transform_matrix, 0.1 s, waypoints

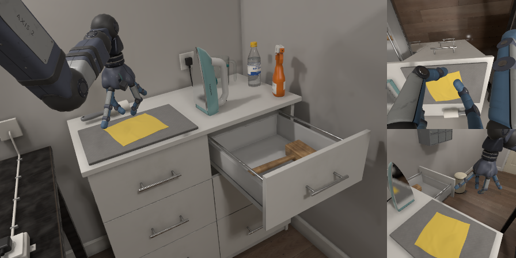R 370 -258 1017, 5 -3 -100, 76 65 2, 22, tips 0 -21 146, 111 0 132, 0 16 145, -111 0 132. Base. Camera -481 -103 1359, 81 -36 -46, -45 -89 -11
matrix: -0.646 0.762 0.048 0.370 0.762 0.647 -0.029 -0.258 -0.053 0.017 -0.998 1.017; gripper: 0.022; thumb: 0.000 -0.021 0.146; index: 0.111 0.000 0.132; middle: 0.000 0.016 0.145; ring: -0.111 0.000 0.132
base: 0.000 0.000 0.000

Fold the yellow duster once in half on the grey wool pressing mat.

matrix: -0.646 0.762 0.047 0.371 0.762 0.647 -0.029 -0.258 -0.053 0.017 -0.998 0.990; gripper: 0.024; thumb: 0.000 -0.020 0.146; index: 0.115 0.000 0.128; middle: 0.000 0.020 0.146; ring: -0.115 0.000 0.128
